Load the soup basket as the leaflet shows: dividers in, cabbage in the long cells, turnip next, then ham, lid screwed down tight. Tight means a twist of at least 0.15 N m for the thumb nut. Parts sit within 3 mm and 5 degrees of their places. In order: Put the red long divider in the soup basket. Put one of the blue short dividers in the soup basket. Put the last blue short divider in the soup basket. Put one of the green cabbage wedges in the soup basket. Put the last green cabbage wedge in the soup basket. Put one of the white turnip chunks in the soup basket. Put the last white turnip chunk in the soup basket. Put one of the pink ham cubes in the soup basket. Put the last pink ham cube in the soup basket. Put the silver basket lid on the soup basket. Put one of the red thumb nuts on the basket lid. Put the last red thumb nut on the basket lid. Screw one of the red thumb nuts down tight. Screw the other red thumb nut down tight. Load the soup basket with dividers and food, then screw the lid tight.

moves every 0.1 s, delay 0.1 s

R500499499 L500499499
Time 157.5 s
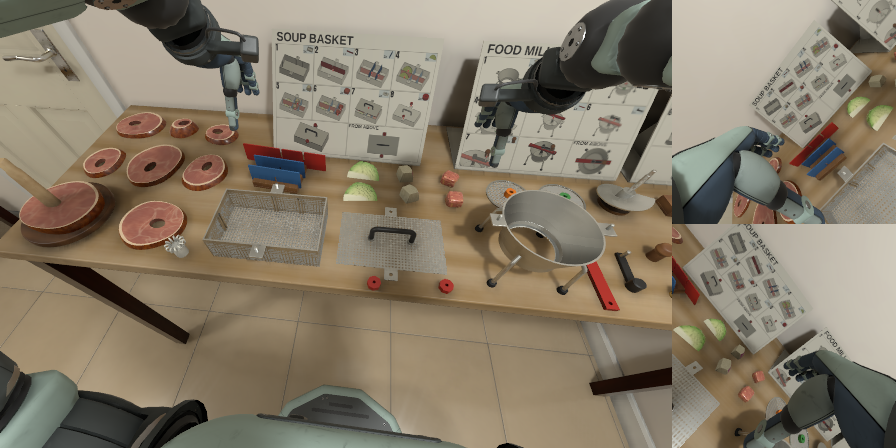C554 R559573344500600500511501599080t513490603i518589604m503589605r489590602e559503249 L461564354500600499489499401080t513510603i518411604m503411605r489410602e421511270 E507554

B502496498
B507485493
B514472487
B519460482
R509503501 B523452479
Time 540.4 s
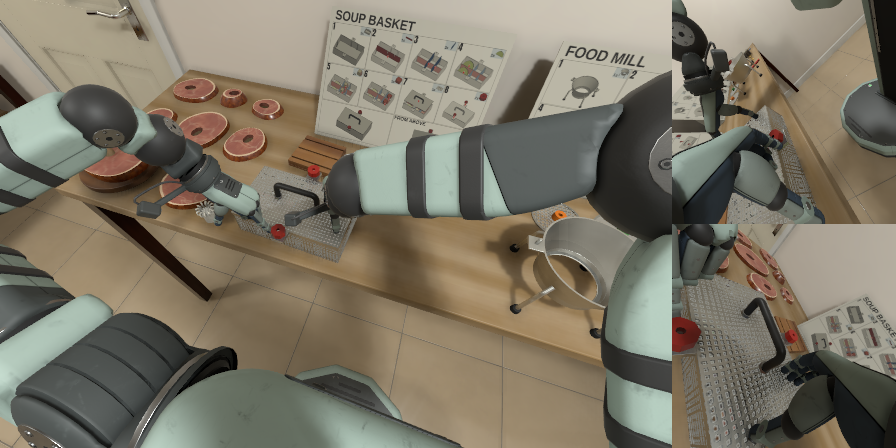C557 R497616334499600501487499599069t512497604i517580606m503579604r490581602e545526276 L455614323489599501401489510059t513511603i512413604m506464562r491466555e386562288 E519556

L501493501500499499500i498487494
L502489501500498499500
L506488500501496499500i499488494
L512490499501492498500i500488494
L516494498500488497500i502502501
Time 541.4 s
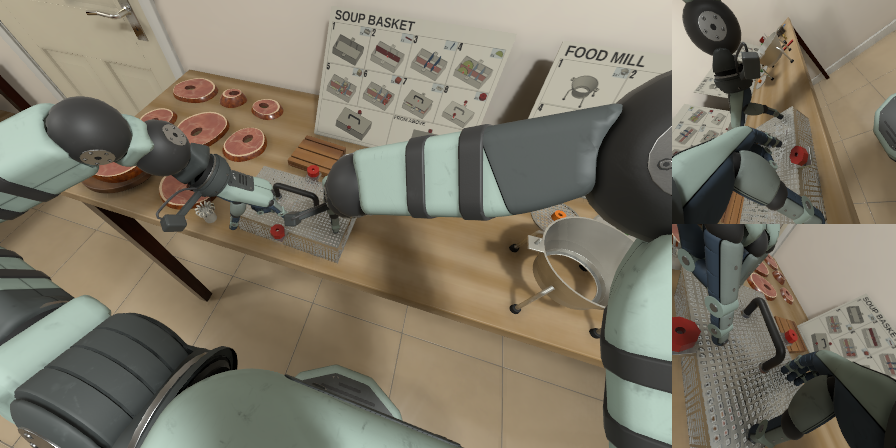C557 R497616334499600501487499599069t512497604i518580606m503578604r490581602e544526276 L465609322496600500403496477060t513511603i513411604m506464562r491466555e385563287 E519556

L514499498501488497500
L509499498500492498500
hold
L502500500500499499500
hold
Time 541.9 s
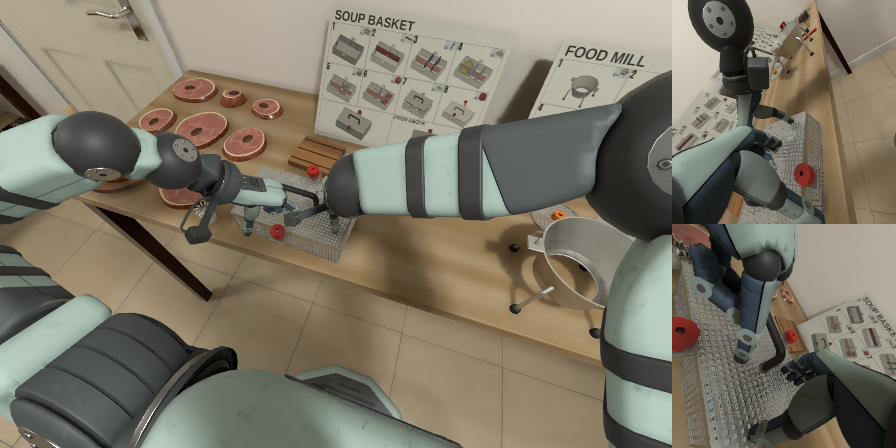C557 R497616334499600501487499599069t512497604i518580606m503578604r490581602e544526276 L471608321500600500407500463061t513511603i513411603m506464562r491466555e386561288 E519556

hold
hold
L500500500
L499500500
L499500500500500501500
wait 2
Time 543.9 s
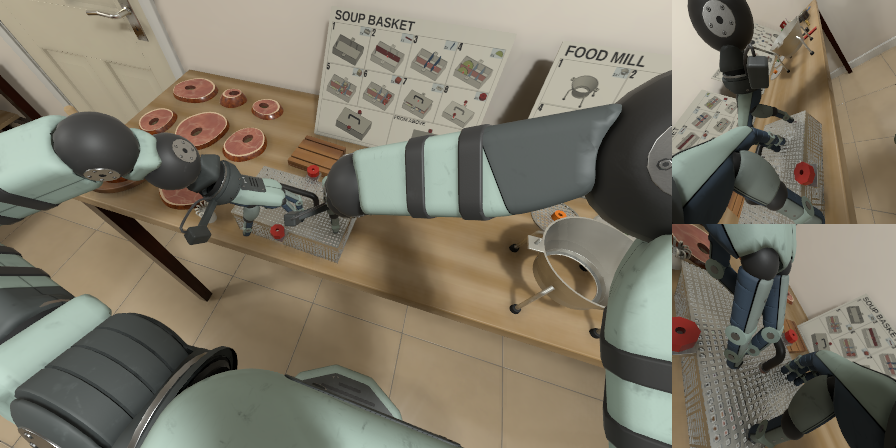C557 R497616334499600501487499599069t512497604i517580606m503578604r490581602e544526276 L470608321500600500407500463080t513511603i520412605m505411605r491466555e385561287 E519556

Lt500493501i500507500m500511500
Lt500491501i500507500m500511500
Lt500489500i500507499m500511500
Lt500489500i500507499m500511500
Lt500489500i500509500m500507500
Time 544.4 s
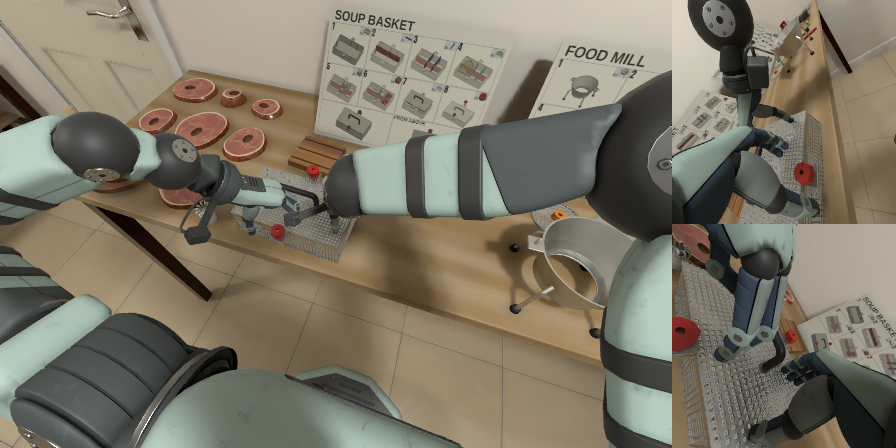C557 R497616334499600501487499599069t512497604i517580606m503578604r490581602e544526276 L470608321500600500407500463062t513500605i520423606m505426605r491466555e385561287 E519556

Lt500489500i500510500m500505500
Lt500496500i500504500m500504500
Lt500496500i500504500
hold
Lt500487498i500508499m500506498r500500499
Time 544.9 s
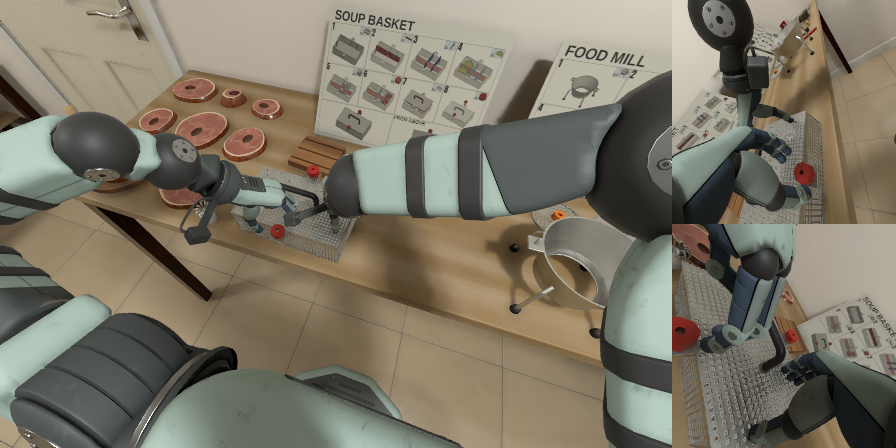C557 R497616334499600501487499599069t512497604i517580606m503578604r490581602e544526276 L470608321500600500407500463039t513487605i519434606m505436605r491466555e385561287 E519556

Lt500499500i500501500m500501500r501500500
Lm500499500r500500501
L501501500m500497501r500500501
L501504500
L502507500
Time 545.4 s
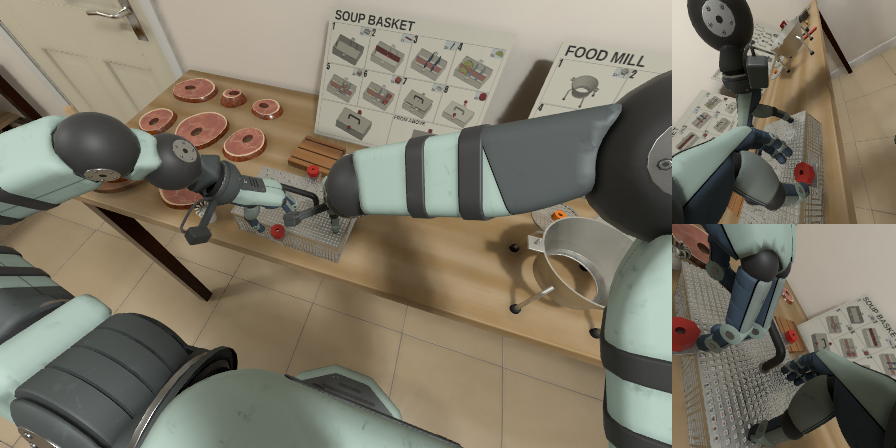C557 R497616334499600501487499599069t512497604i517580606m503578604r490581602e544526276 L470609321500600500407500462036t513485605i519436606m505436605r492466556e385561288 E519556

L502509501
L502510501
L502511501
L502511500
L502507500
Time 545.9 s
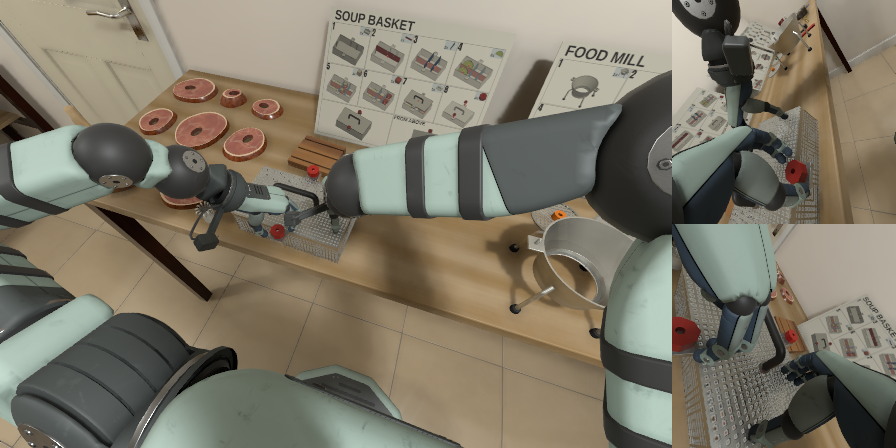C557 R497616334499600501487499599069t512497604i517580606m503578604r490581602e544526276 L471614322500600500407500463037t513486605i519436606m505436605r492466556e386562288 E519556

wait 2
L500500500
Lt500498500i500502500m500501500
Lt500494500i500505500m500505500
Li500506500
Lt500495500i500506500m500505500
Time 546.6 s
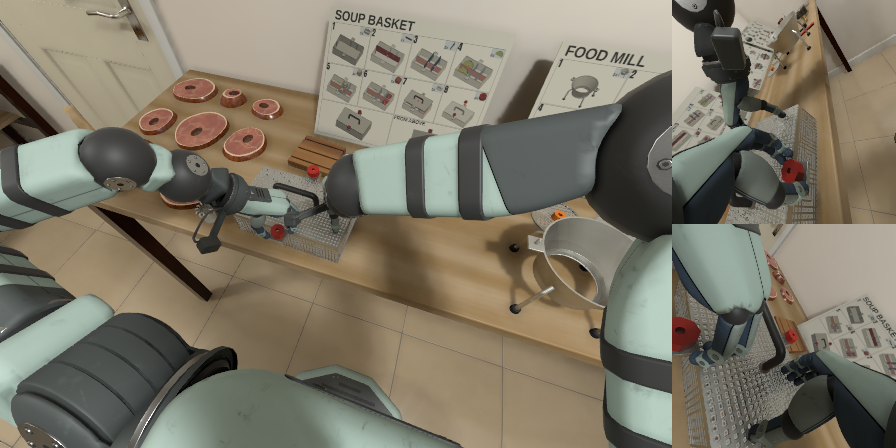C557 R497616334499600501487499599069t512497604i517580606m503578604r490581602e544526276 L471615322500600500407500463030t513482605i519439606m505439605r492466556e386563288 E519556

Lt500501500i500506500m500505500
Lt500501500i500506500m500505500
Li500506500m500505500
Li500502500m500505500
Lm500503500
Lt500491498i500506498m500503498r500500499
L500500500500501500500t501483496i499510497m500506497r500500497
L500500500500508500500t501482496i499510497m500507497
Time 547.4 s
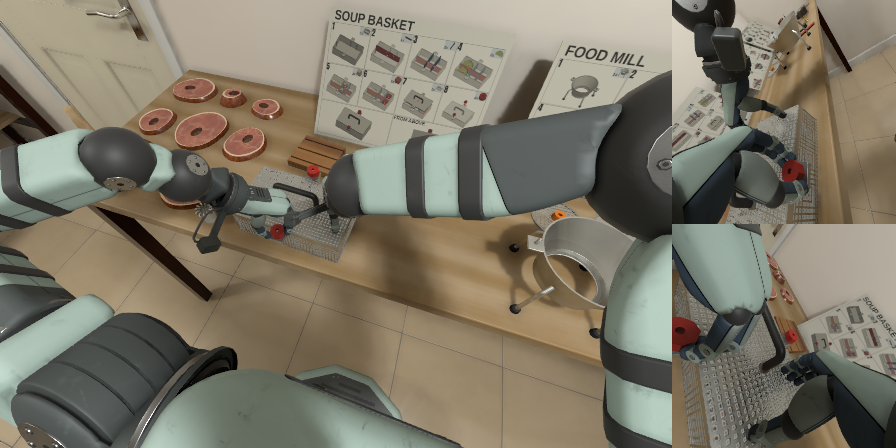C557 R497616334499600501487499599069t512497604i518580606m503578604r490581602e544526276 L471615322500600500407500463022t513482605i520447606m505447606r492466556e386563288 E519556

L500500500500517500500t501483496i498510497m500508497r500500497
L500500499500528500500t501481495i498512496m499509496e504499507
L501500499500537500500t500479494i498514495m499510496r500500498
L500501499500542500500t499478493i497515495r500500498
L500501498500543500500i497515494r500500498
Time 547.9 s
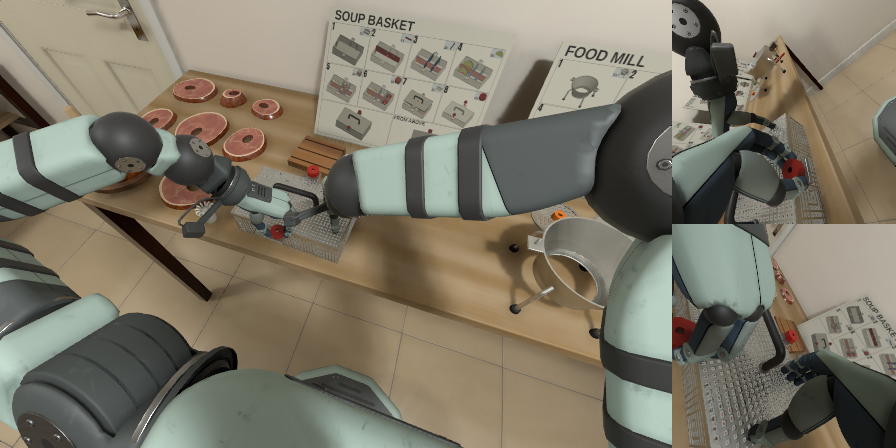C557 R497616333499600501487499599069t512497604i518580606m503578604r490581602e544526275 L471615322500600500400500500019t516480605i521447606m505449605r492466552e388561291 E519556

L499500498500542500500t496478492r500500498
L499500499500539500500t495478493i498516494r500499498
L499500499499530500500t493479493i498517494m501507497r500499498
L499500498499519501500
L500500499500497500500
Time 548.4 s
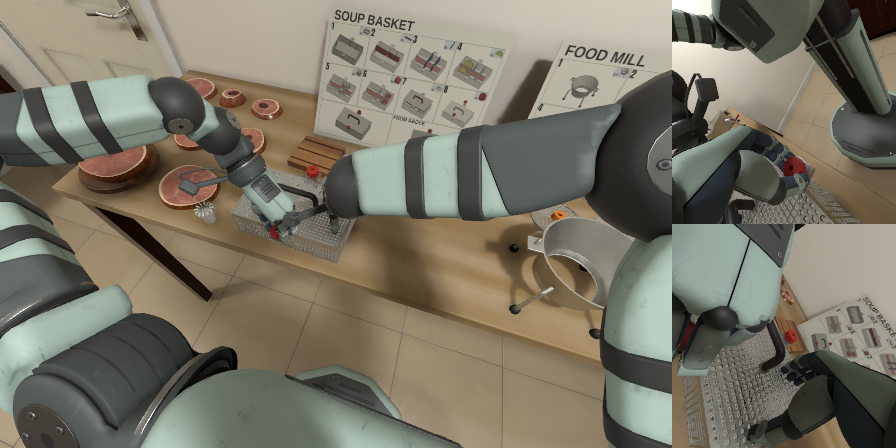C557 R496616333499600501487499599069t513497604i518580606m503578604r490581602e543526275 L471615321501600500423501564018t519478604i518445606m504450605r492465548e400548302 E519556

L499500499t490480493i499519493r500499499
hold
Lt490479493i499517494
hold
Lt495483495i499514495m500505497
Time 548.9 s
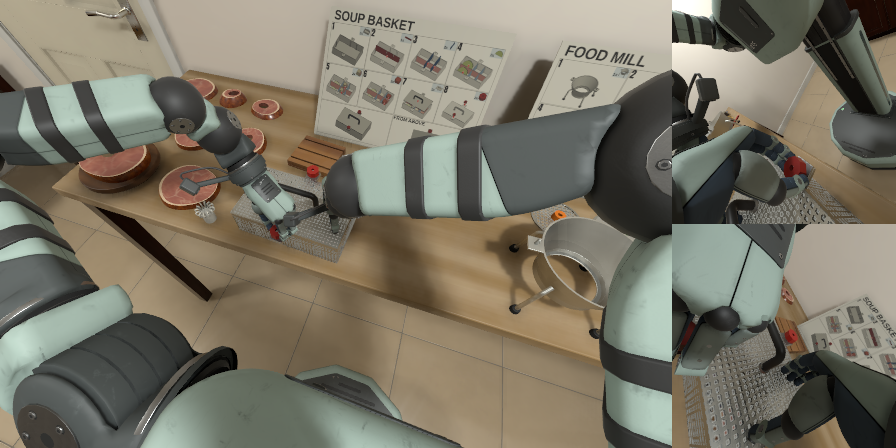C557 R496616333499600501487499599069t513497604i518580606m503578604r490581602e543526275 L471615321502600500421501561018t517479604i520445606m505450605r492464547e400549302 E519556

Lt497493499i499506499m500502499
Lt501500500i499500500m500499500
Lt500501500i499499500
Lm500499500
Lt499501500i500500499
Lt500502500i499498500m500497500
Lt499506500i499493499m501491500r500501502
Lt497508500i500490499m501485500r500501504
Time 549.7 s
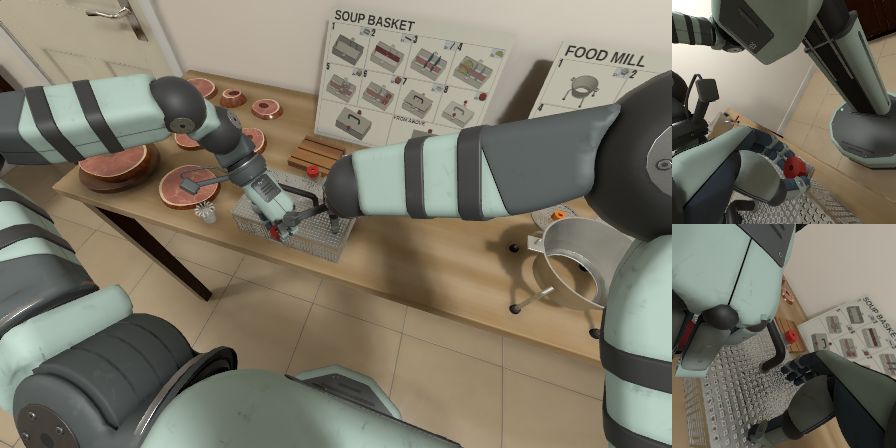C557 R496616333499600501487499599069t513497604i518580606m503578604r490581602e544526275 L471615321502600500421501562023t517481605i520442606m504447605r492464547e400549302 E519556

Lt496506500i501493499m501486500r500502505
Lt497502500m500494500r500501505
Lr500501504
L501499500t499499500i500501500m500502500r500500503
L501491500
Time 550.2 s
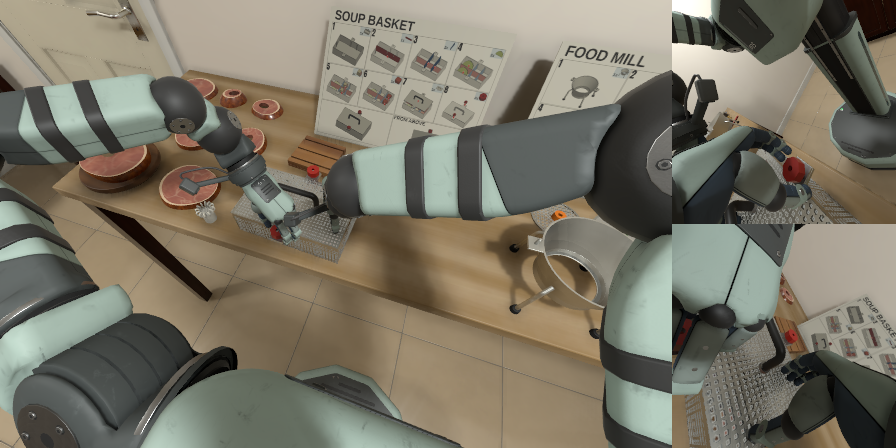C557 R497616333499600501487499599069t512497604i517580606m503578604r490581602e544526275 L471615321501600500421501562042t514488605i520434605m505433605r492466554e400549302 E519556

L501481501
L502471503
L503465506500499500500
L505473512500492500500
L507486519500483501500
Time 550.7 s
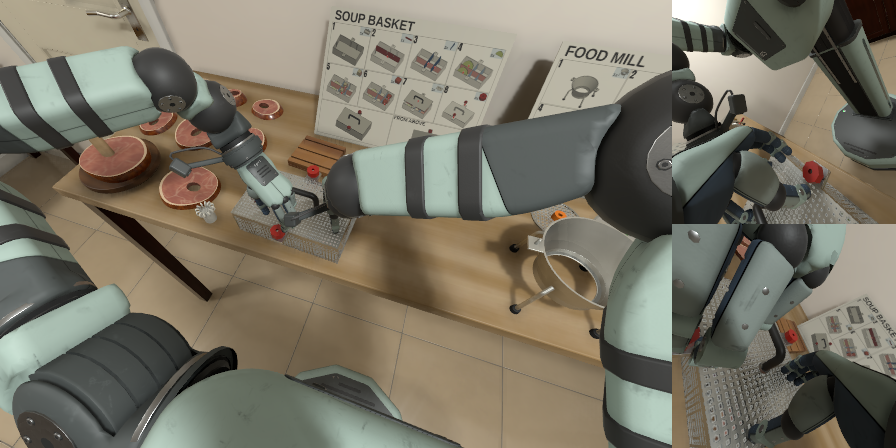C557 R497616333499600501487499599069t512497604i517580606m503578604r490581602e544526275 L472604323501600500421501561040t513487605i520434605m505434605r492466555e401544300 E519556

L509496526500477501500
L511500530500475500500
L513501533500474500500
L514501533500474500500
L514501533500474501500
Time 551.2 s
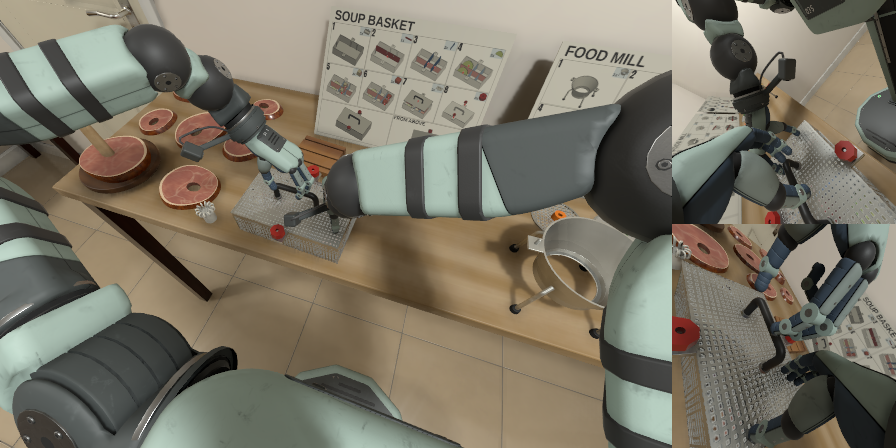C557 R497616333499600501487499599069t512497604i518580606m503578604r490581602e544526276 L477601337500600500403500526040t513487605i520434605m505434605r492466555e402545302 E519556

L513501533500474501500e509503510
L512500532500474500500
L511500530500475500500
L510503525501480500500
L508508519501485500500
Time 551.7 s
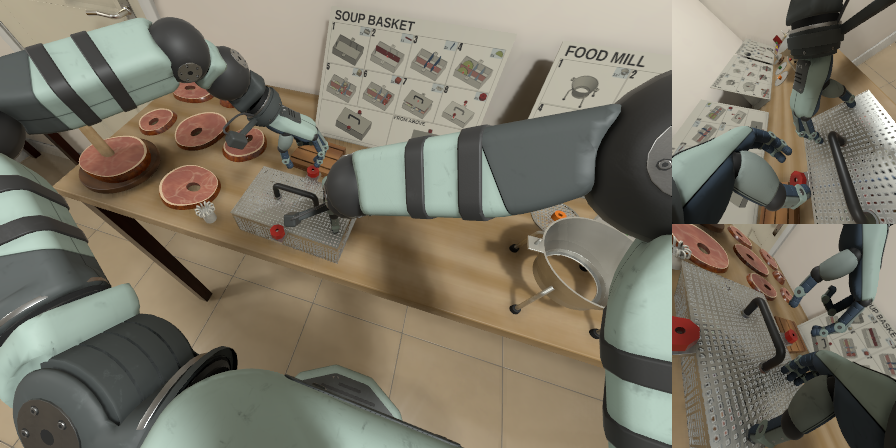C557 R497616333499600501487499599070t512497604i518580606m503578604r490581602e544526275 L483601354499600499402499478040t513487605i520434605m505434605r492466555e407545307 E519556

L505516512500492500500
L503522507500497500500
L501516503
hold
L500501499
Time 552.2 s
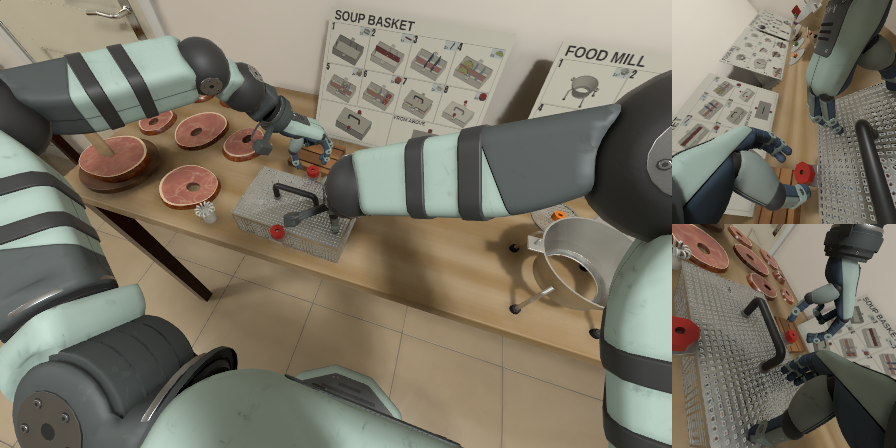C557 R497616333499600501487499599070t512497604i518580606m503578604r490581602e544526275 L485608361499600499407499464040t513487605i520434605m505434605r492466555e410547310 E519556

hold
hold
L501506500
L502513500
L502516500
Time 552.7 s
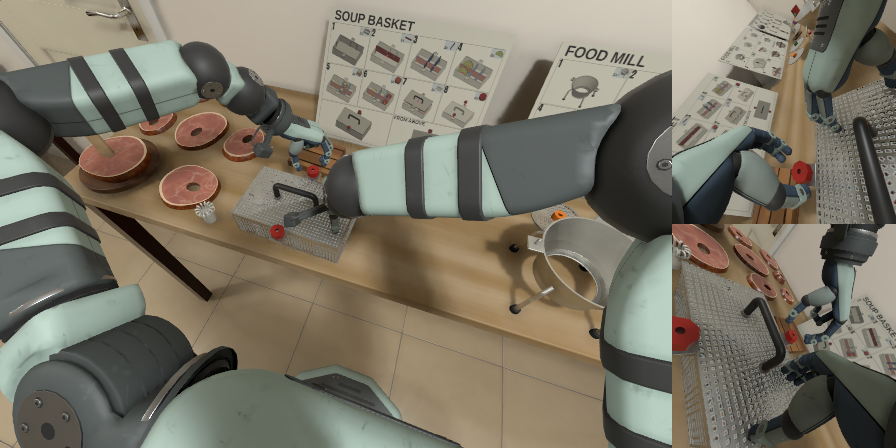C557 R497616333499600501487499599070t512497604i518580606m503578604r490581602e544526275 L485610361499600500407499464040t513487605i520434605m505434605r492466555e410547310 E519556

L502514501
L501508500
hold
L501500500
hold
Lt499498500i500502500m500502500
L500500500t499495500i500505500m500505500
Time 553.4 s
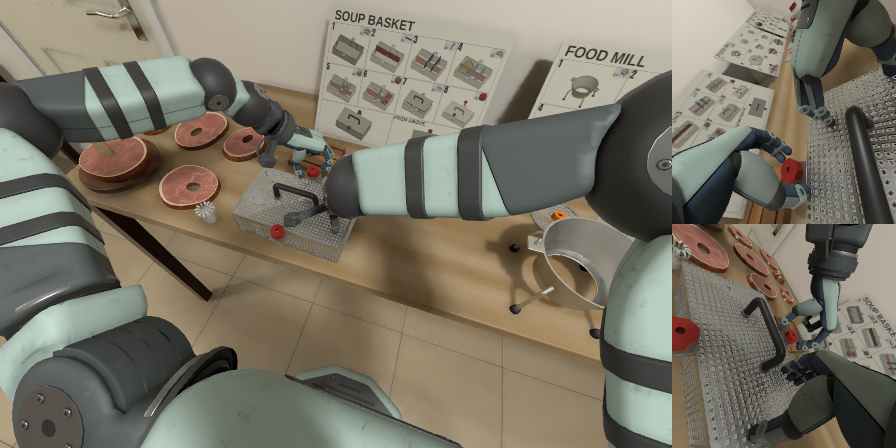C557 R497616333499600501487499599070t512497604i518580606m503578604r490581602e544526275 L486615361499600500407499464040t513487605i520435605m505434605r492466555e411549311 E519556

Lt500495500
Lt500495500i500505500m500505500
Lt500495500i500505500m500505500
Lt500495500i500505500m500505500
Lt500495500i500505500m500505500
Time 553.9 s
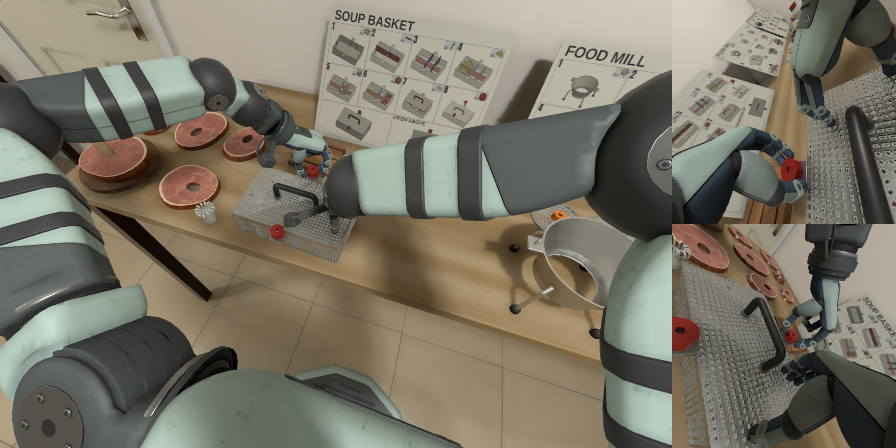C557 R497616333499600501487499599070t512497604i518580606m503578604r490581602e544526275 L486615361499600500407499464025t513480605i520442605m505442605r492466555e410549311 E519556

Lt500500499i500505500m499500500
Lt500495499i500502500m500502499
Lt501486496i499505498m500506497r500500498
Lt502483495i499507497m500508497
Lr500500497
Li499508498m500508498
Lt501484496r500500498
L501499500500502500500r500500498
L501499500500510500500
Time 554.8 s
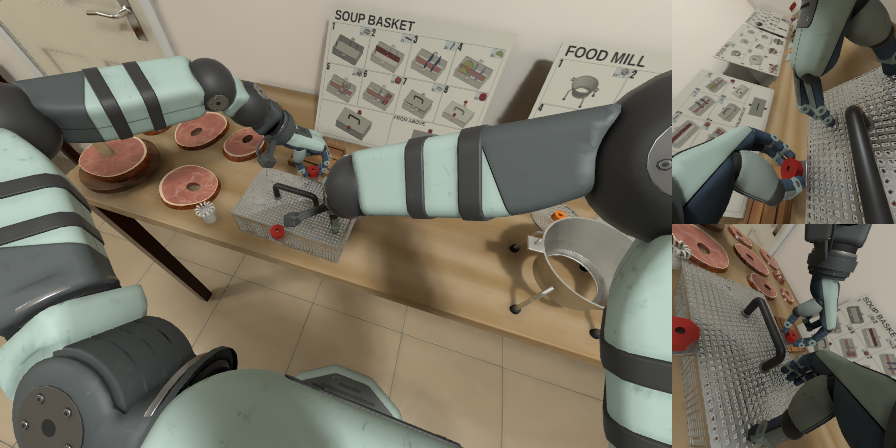C557 R497616333499600501487499599070t512497604i518580606m503578604r490581602e544526275 L486615361499600500407499464020t513477604i520445605m506444605r492466552e410549311 E519556

L501499499500520500500t502483495i498509498m499508497r500500498
L501500499500530500500r500500498
L501500499500538501500t500481493i498511496m500509496r500499498
L501499499500542501500t499479492i499512496m500509496
L501499499500542500500t498479492i499513496r500499499
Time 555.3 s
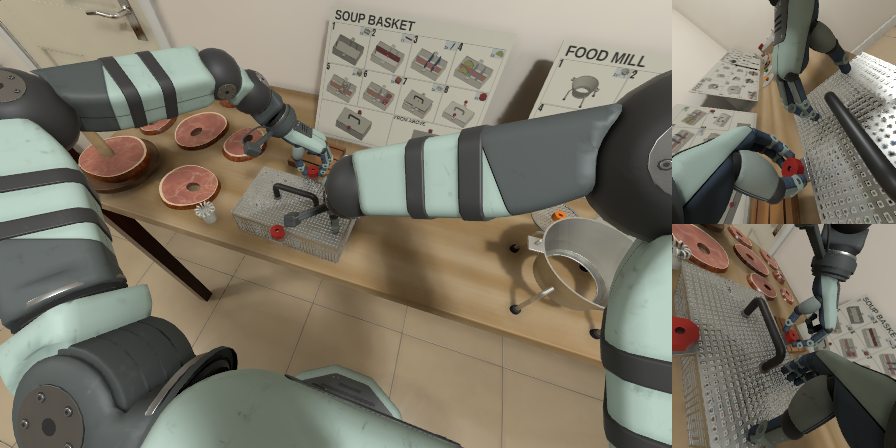C557 R497616333499600501487499599070t512497604i517580606m503578604r490581602e544526275 L486615361499600500400499505019t516477604i519444606m504445605r492466549e418547314 E519556

L500499498500541500500t496479493r500499499
L500499498500538500500
L500499498499528500500t493480493r500499499
L500499498500517501500
L501499500500512501500t491480493i499509497
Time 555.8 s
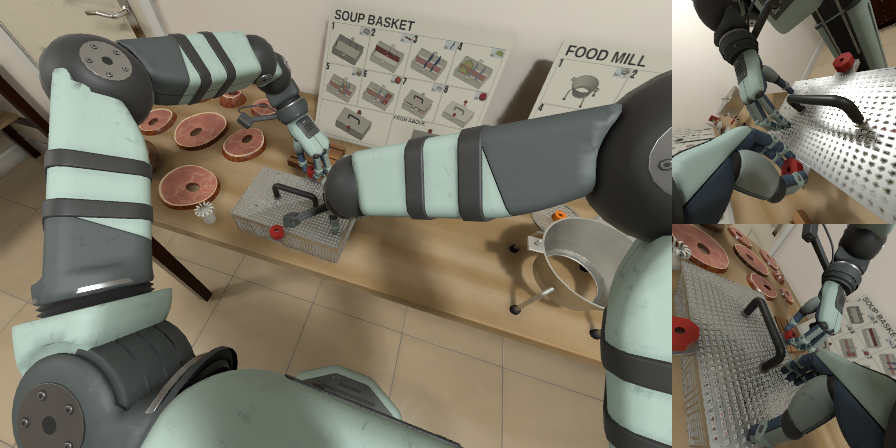C557 R496616333499600501487499599070t513497604i518580606m503578604r490581602e543526275 L485615360500600500426500567017t518475604i520446605m504446605r492464547e438543319 E519556

L501499501500511500500
L501499501500511500500
L501499500501511500500t489481492m501509496
L501499500501510500500
L501500500500497500500t487481492
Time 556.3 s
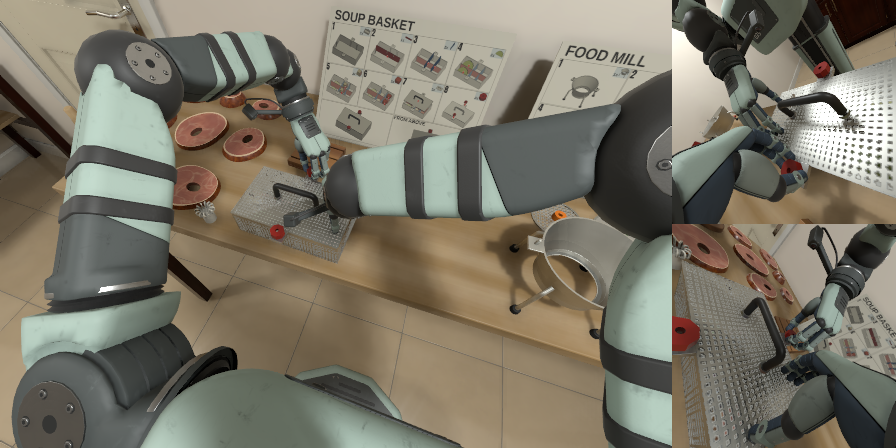C557 R497616333499600501487499599070t512497604i517580606m503578604r490581602e544526275 L485615360500600501441499581016t519474604i520446605m504445605r492464547e446542320 E519556

hold
hold
hold
hold
L501500500500500500500
hold
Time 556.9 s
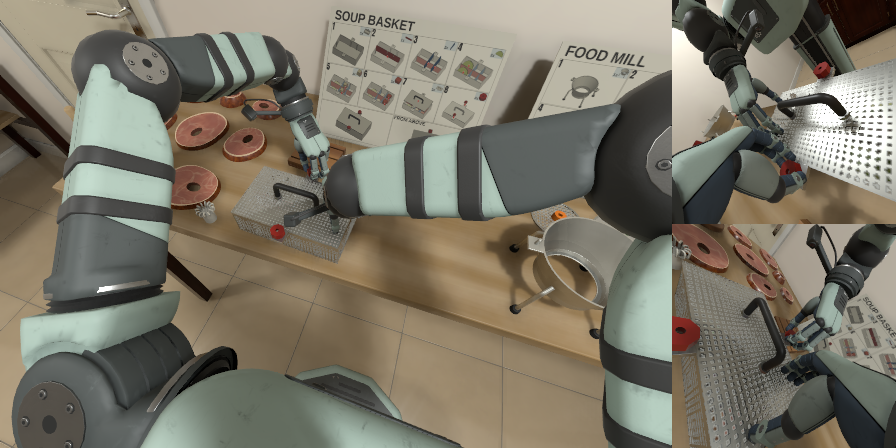C557 R497616333499600501487499599070t512497604i517580606m503578604r490581602e544526275 L485615360500600500438500579016t517474604i520447605m504444605r492464547e445543320 E519556

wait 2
Lt492487495i499505498m501508497
Lt497496499i500501499m500502499
Lt500501500i500499500m500499500
hold
Lt499501500i500499500m500499500
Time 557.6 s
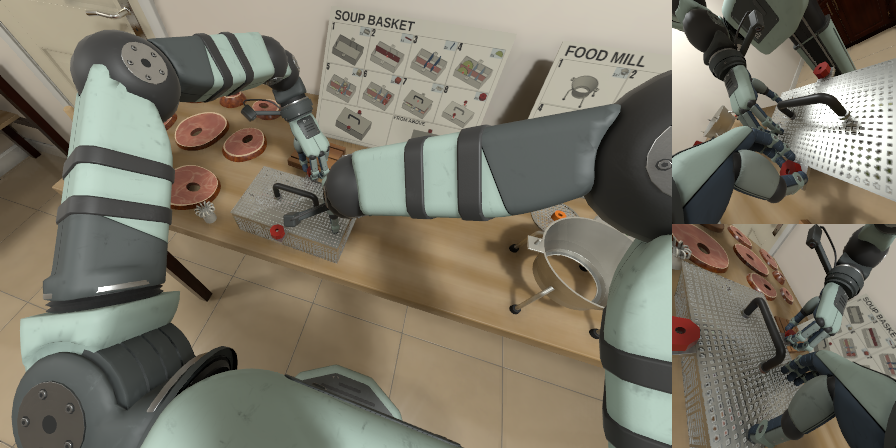C557 R497616333499600501487499599070t512497604i517580606m503578604r490581602e544526275 L485615360500600500438500579019t518476604i520446605m504443605r492464547e445543320 E519556

Lm500499500
Lt498503500i500497500m500497500
Lt496508500i500492500m500493500r500501503
Lt495513500i499490501m501491501r500502505
Lt496509500m501494500r500502506
Lt498504500m501498500r500501505
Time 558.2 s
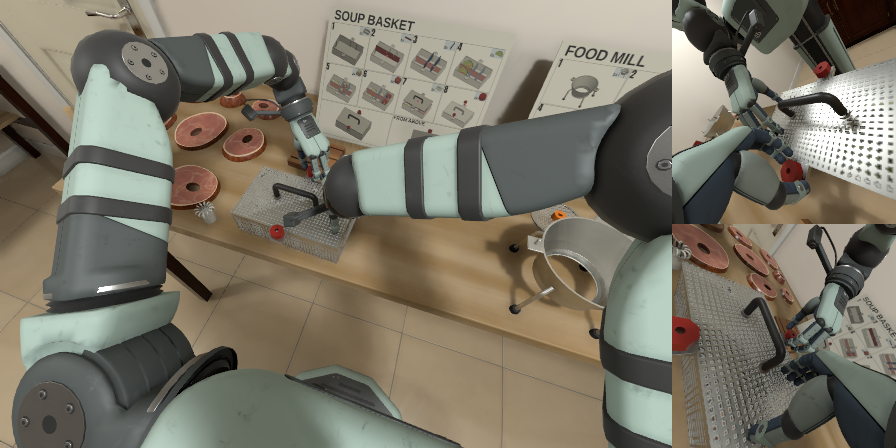C557 R496616333499600501487499599070t513497604i517580606m503578604r490581602e544526275 L485615360500600500438500579038t514486604i520436605m504435605r492466551e445542320 E519556

Lt499500500i500499500
Lr500500502
hold
L501500500500499500500r500500501
L501500500500495500500
L501500500500490501500
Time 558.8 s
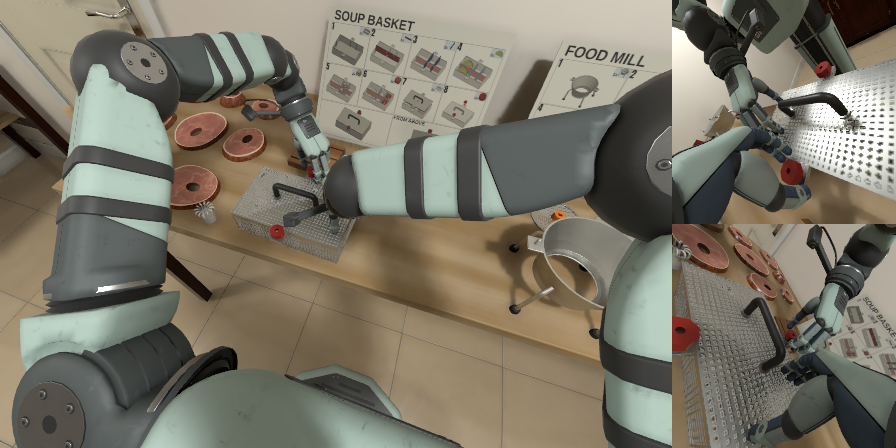C557 R496616333499600501487499599070t513497604i517580606m503578604r490581602e543526275 L485615360500600500437500578041t513488604i520434605m505434605r492466555e445542320 E519556

L501499501500486500500
L502499501500484500500
L501500500500483500500
L501500500500483500500
L501500500500483500500
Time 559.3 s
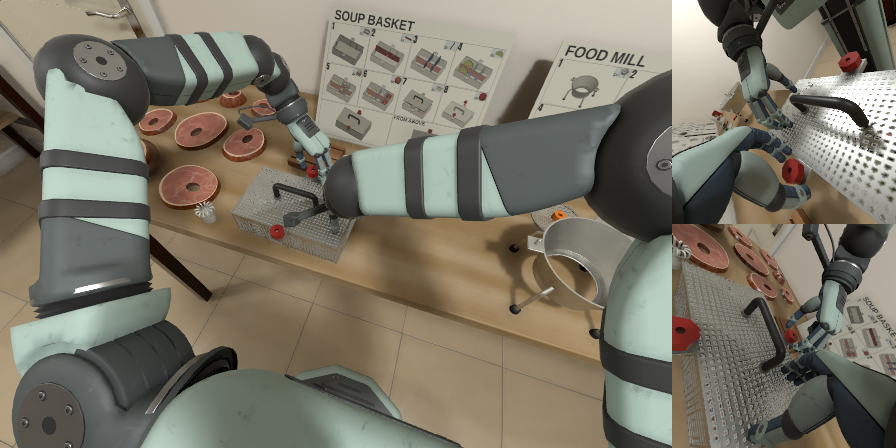C557 R496616333499600501487499599070t513497604i517580606m503578604r490581602e544526275 L486615360499600500418499558041t513488604i520434605m505434605r492466555e436543319 E519556

L501500500500483500500
L501500500500483500500
L501500500500483500500
L501500500500483500500
L501500501500484500500
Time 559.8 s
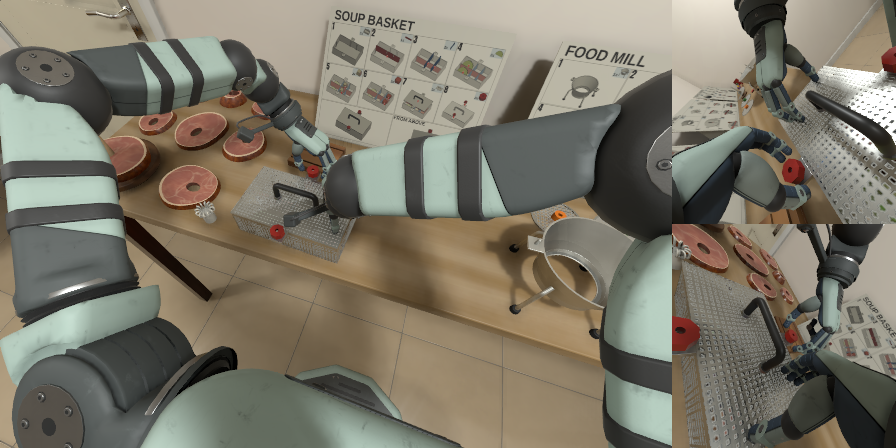C557 R496616333499600501487499599070t512497604i517580606m503578604r490581602e544526275 L486615361499600500404499529041t513488604i520434605m505434605r492466555e425545317 E519556

L501500501500487500500
L501500500500491500500
hold
hold
hold
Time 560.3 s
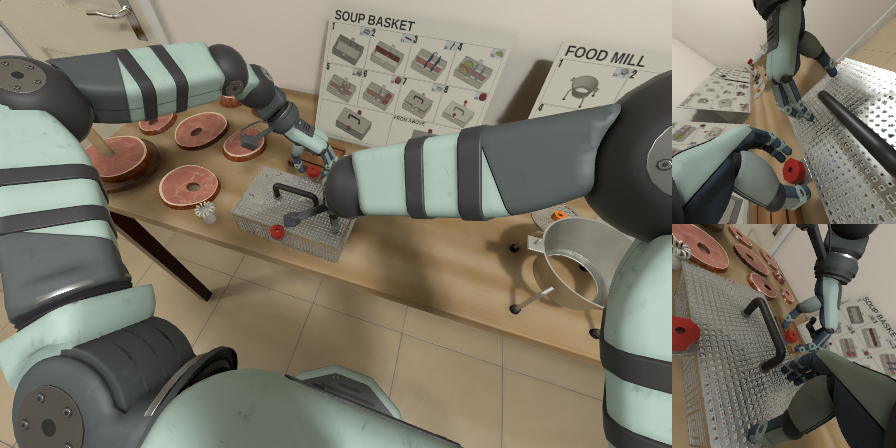C557 R497616333499600501487499599070t513497604i517580606m503578604r490581602e544526275 L486615361499600500401499512041t513488604i520434605m505434605r492466555e420546315 E519556

L499500500
L498501500e497503500
Le498504501
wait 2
Lt500498500i500502500m500502500
Lt500495500i500505500m500505500
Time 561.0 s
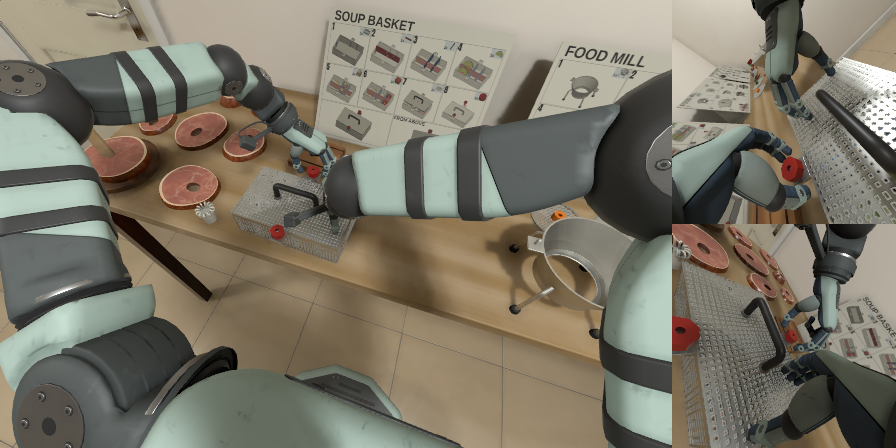C557 R497617333499600501487499599070t513497604i517580606m503578604r490581602e544526275 L486615361499600500401499513041t513488604i520434605m505434605r492466555e419547315 E519556

Li500505500
Lt500495500i500506500m500505500
Lt500496500i500506500m500505500
Lt500496500i500506500m500505500
Lt500496500i500506500m500505500
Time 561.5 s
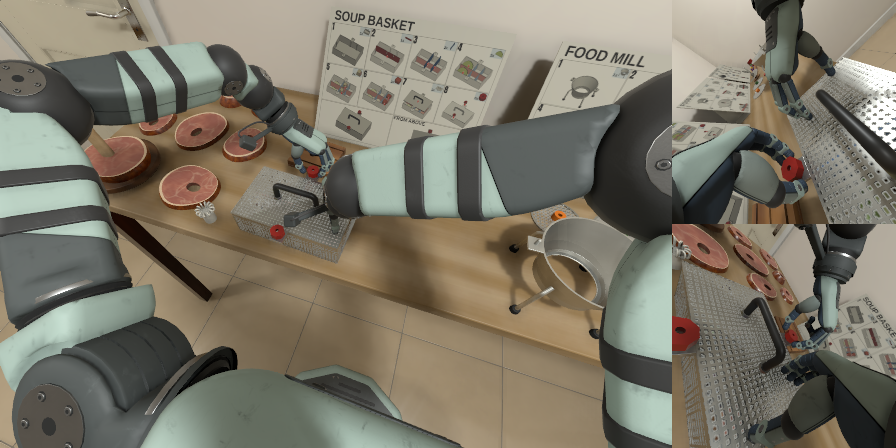C557 R497617333499600501487499599070t513497604i517580606m503578604r490581602e544526275 L486615361499600500401499513026t513481605i520442606m505442605r492466555e419547315 E519556

Lt500496500i500501500m500505500
Lt500495500m501500500
Lt500495499i499506499m500502499
Lt501488496i499511497m500506497r500500498
Lt501485495i499512496m499509496
Lt501485495r500500497
Lt502482494i498512496m500508497
L500499499500501500500t502480494i498513496m500509497r500500498
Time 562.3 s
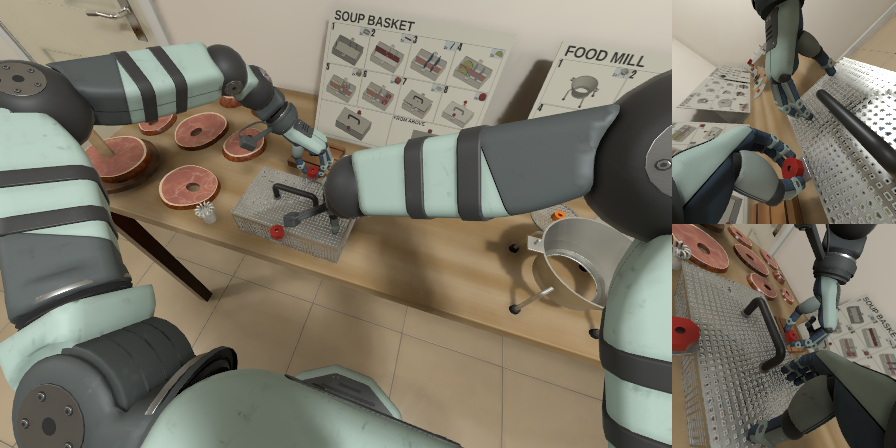C557 R496617333499600501487499599070t513497604i518580606m503578604r490581602e543526275 L486615361499600500401499513019t513477604i521445605m505445604r492466553e419547315 E519556

L500499499500509500500t503480493r500500498
L500499499500520500500r500500498
L500499499500531500500t502480493i497514495r500500498
L500500498500539500500
L500499498500543501500t498481493i498516495r500499498
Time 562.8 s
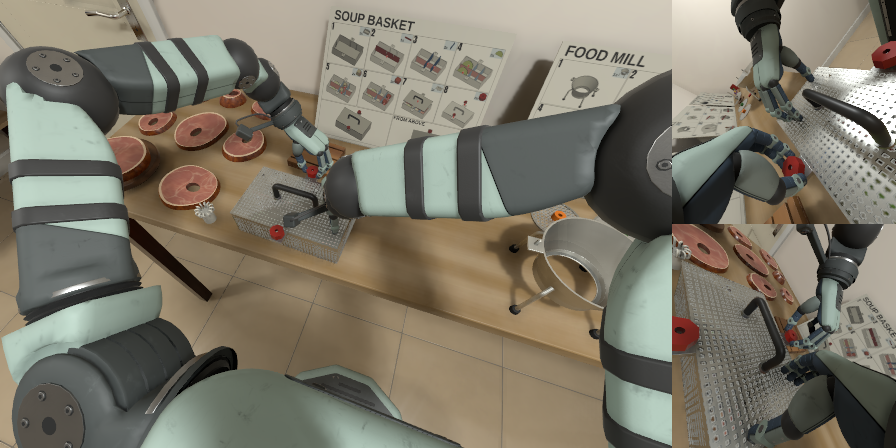C557 R496617333499600501487499599070t513497604i518580606m503578604r490581602e543526275 L486615361500600500410499544018t517476604i520443606m504447605r492466550e427545317 E519556

L499499498500541501500t494481493
L500500499500493500500
Lt490482494r500499499
hold
hold
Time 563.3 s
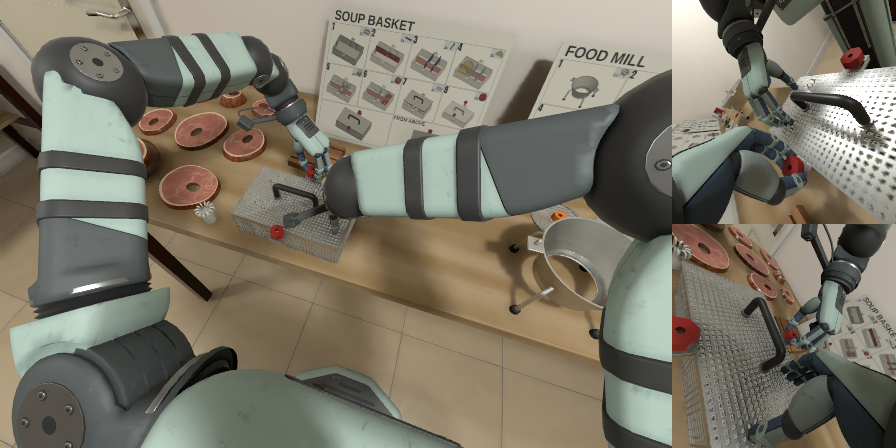C557 R497617333500600501487499599070t512497604i517580606m503579604r490581602e544526275 L486615361500600501419499558018t516476604i521444606m504447605r492465548e436544319 E519556

hold
Lt495486496i498511497m501506498
Lt498495498i499504499m500502499
Lt500500499i500499500m500499500
Lt500501500
Li500499500m500499500
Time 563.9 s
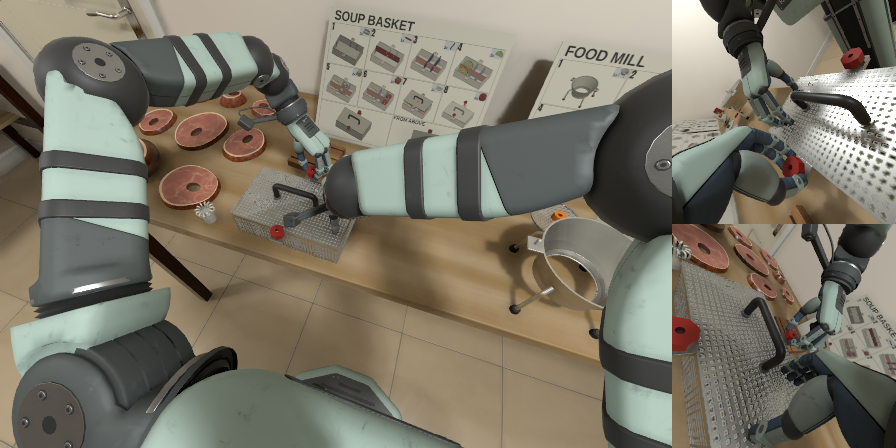C557 R496617333499600501487499599070t512497604i518580606m503578604r490581602e543526275 L486615361499600501419499559020t517478604i521443606m504446605r492464547e436544319 E519556

L500500500500500500500t499500500m500498500
Lt499502500i500497500m500496500
Lt498507500i499493499m500492500r500501502
Lt498509500i498490499m501488500r500501504
Lt497507500i499494499m501492500r500502505
Lr500501505
